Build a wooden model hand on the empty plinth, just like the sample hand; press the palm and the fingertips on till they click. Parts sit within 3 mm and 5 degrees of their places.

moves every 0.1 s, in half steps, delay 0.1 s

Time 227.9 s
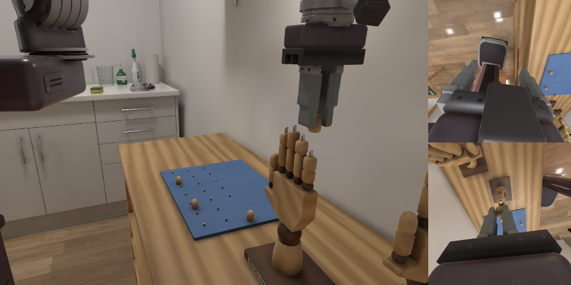C518 R537528350500600500405500468017e482434374 L383534468500600500600500508094e357423432

R497508501
hold
hold
hold
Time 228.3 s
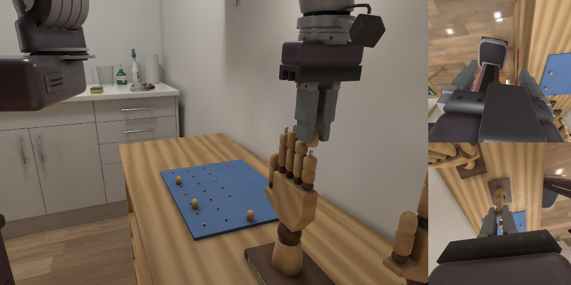C518 R536531349500600500405500468017e483436373 L383534468500600500600500508094e357423432

hold
R497500501
R497504501
R497508501
R499508502
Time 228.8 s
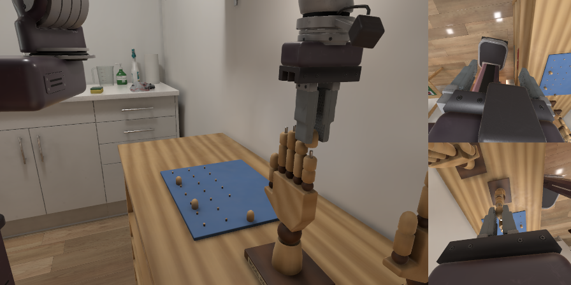C518 R536532349500600500405500468017e483436373 L383534468500600500600500508094e357423432

R499504502
R496502502
R496502502
R497502501
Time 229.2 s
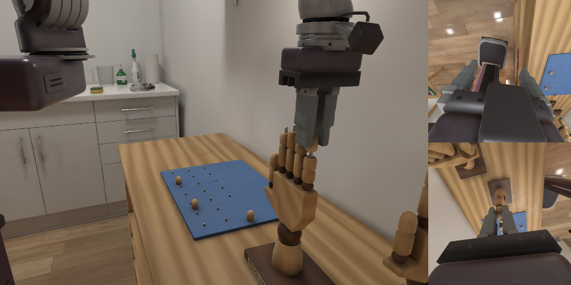C518 R536533350500600500405500468017e483437373 L383534468500600500600500508094e357423432

hold
R498504499
hold
hold
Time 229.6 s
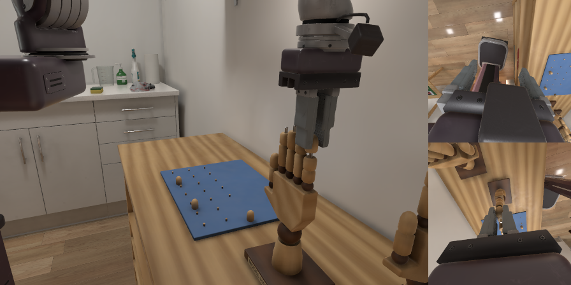C518 R536534349500600500405500468017e484437373 L383534468500600500600500508094e357423432

R496498502
hold
R498500503
R498506503
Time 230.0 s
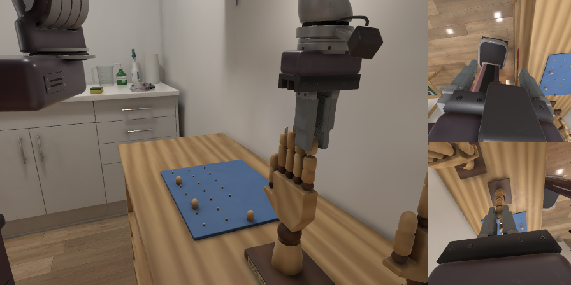C518 R536534349500600500405500468017e484437373 L383534468500600500600500508094e357423432

R496508502
R496508502
R496506502
R496506502
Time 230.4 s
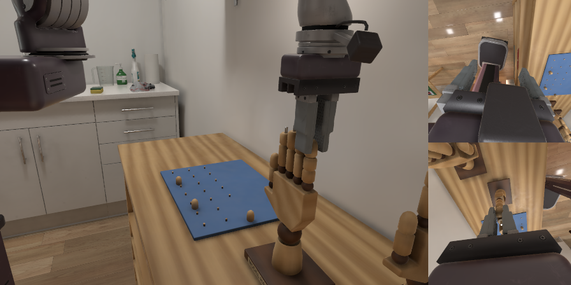C518 R536535349500600499405500468017e484438372 L383534468500600500600500508094e357423432

R499498502500500500500
R498498503
hold
hold
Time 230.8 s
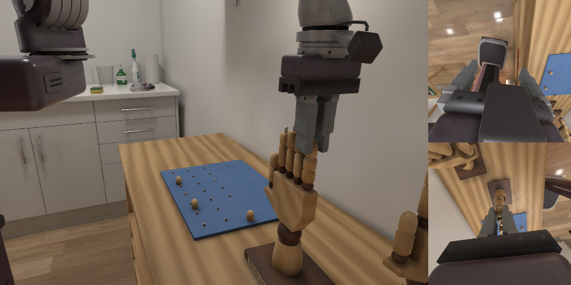C518 R536536349500600499405500468017e484438373 L383534468500600500600500508094e357423432

hold
hold
R496498502502500501500
R496496502
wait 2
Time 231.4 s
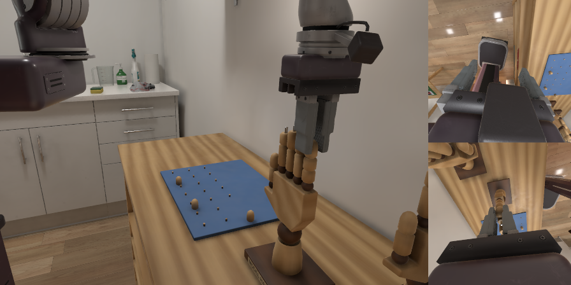C518 R536536349500600500405500468017e484438372 L383534468500600500600500508094e357423432

R498496503501500498515
R498492503501500498509
R496476502
R495458504
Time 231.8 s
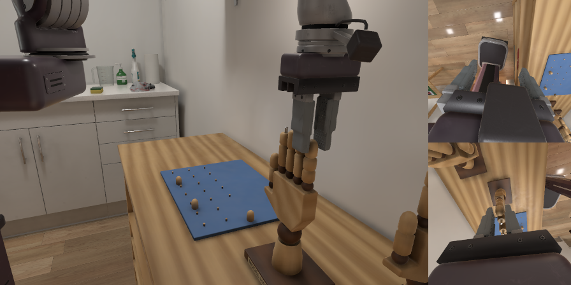C518 R536534350501600500405501468026e484438373 L383534468500600500600500508094e357423432

R483448520
R467448541
R449468563
R439494580501500503504
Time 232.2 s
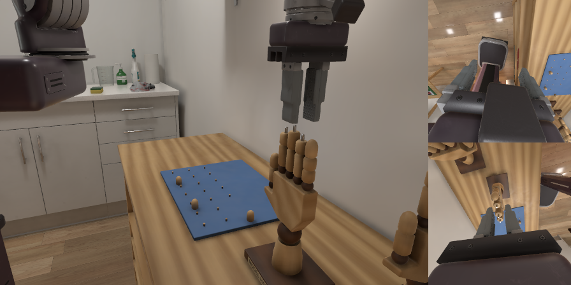C518 R532525356501600500405501469026e479429376 L383534468500600500600500508094e357423432

R434518584501500503500
R434534584
R437542579
R438548577
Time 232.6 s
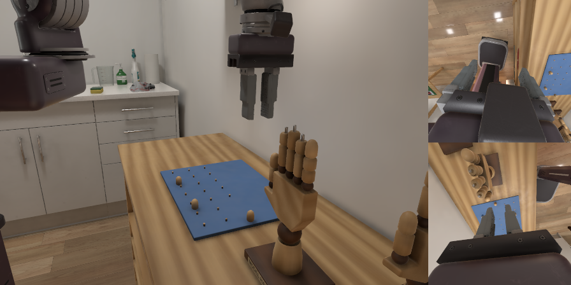C518 R518530374500600500405500468026e472422385 L383534468500600500600500508094e357423432

R440554574
R442560570
R443564569
R445568565
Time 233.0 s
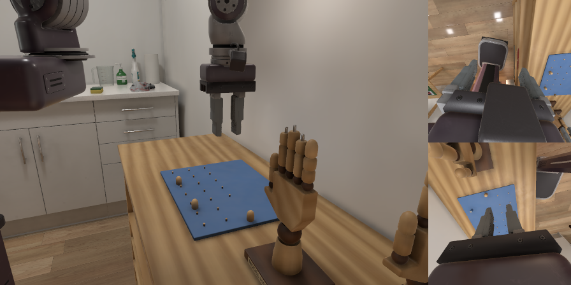C518 R506542389500600500405500468030e472423392 L383534468500600500600500508094e357423432

R449572563
R452576558500500500504
R455584552
R461586547501500498497e525576540 Le502500501
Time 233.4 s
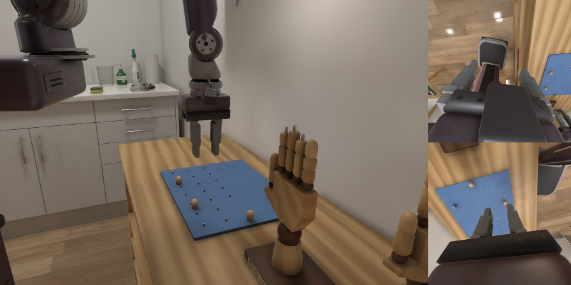C518 R496559403500600500405500468034e478432401 L383534468500600500600500508094e357423432

R467592541
R473592530
R483576518
R490558508
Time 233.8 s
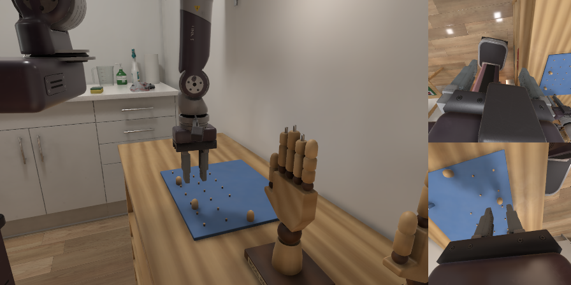C518 R489579411499600500405499468031e484450409 L383534468500600500600500508094e357422432

R495530501
Re450514491
Re446504489
Re445504491
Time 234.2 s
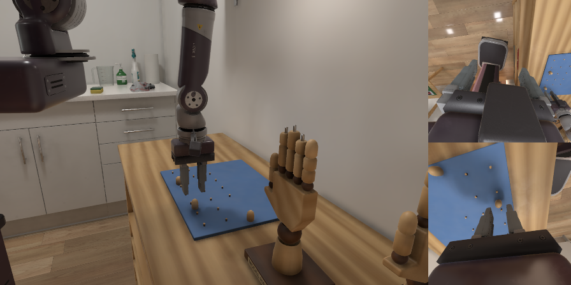C518 R488585412500600500405500468031e486458411 L383534468500600500600500508094e357422433

hold
hold
R503518499
R504536498
R502542497
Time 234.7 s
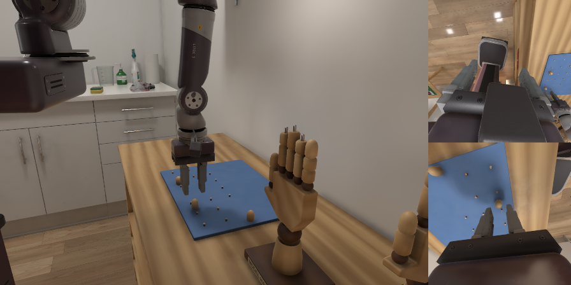C518 R489586412500600500405500468031e486459411 L383534468500600500600500508094e357422433

R501538498
R498522499
R497506501
hold
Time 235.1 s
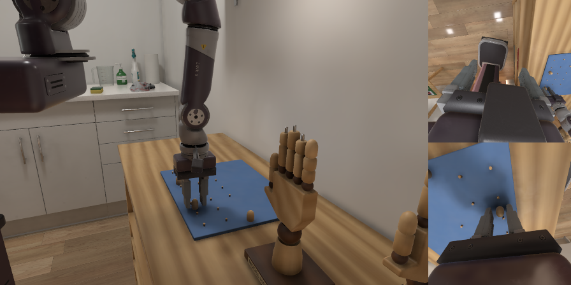C518 R489595411500600500405500468031e488467411 L383534468500600500600500508094e357422432

R498498499500500500469
hold
hold
hold
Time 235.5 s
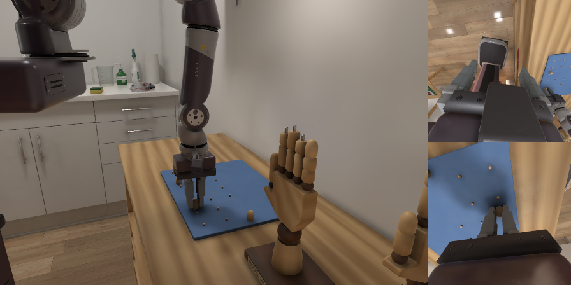C518 R489595411500600500405500468017e488468411 L383534468500600500600500508094e357422433

hold
hold
R498478499
R499456497
R505430487
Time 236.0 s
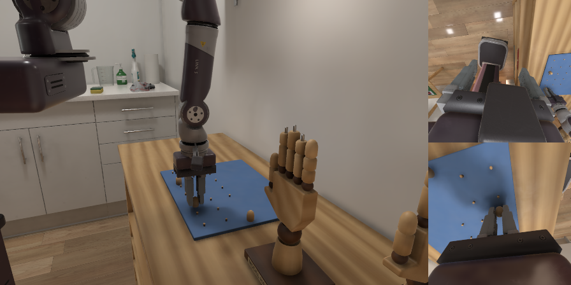C518 R490592411500600500405500468017e488466411 L383534468500600500600500508094e357422433

R513414478
R522408467e494414466 Le500502500
R528410456
R532416449
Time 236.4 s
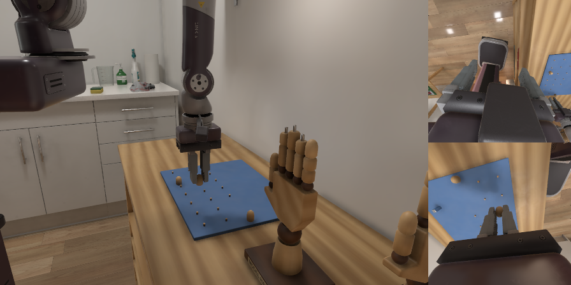C518 R493573406501600500405501468017e485449406 L383534468500600499600500508094e357423432

R535420449
R540420445
R540420440
R543424439
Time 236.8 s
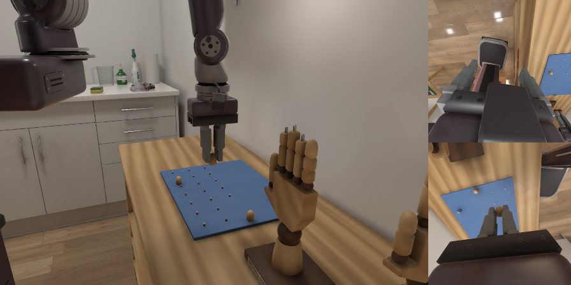C518 R502556394500600500405501468017e480434396 L383534468500600500600500508094e357423432

R546424439
R547426437
R549428436
R550432435
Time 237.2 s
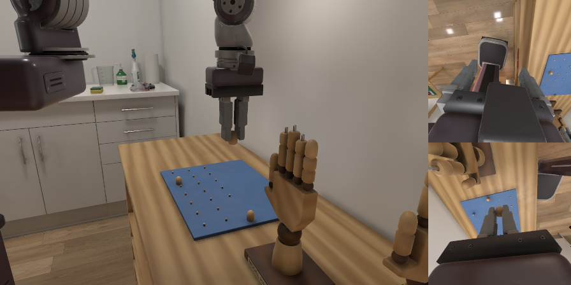C518 R511540381500600500405500468017e475424389 L383534468500600500600500508094e357423432

R551434433500500500500
R557438431
R560444431
R558462434
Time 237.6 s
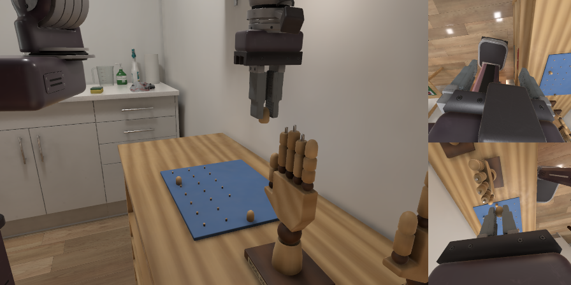C518 R524526366500600501405500468017e474422383 L383534468500600500600500508094e357423432

R555482442
R540508461
R521528480
R507524492
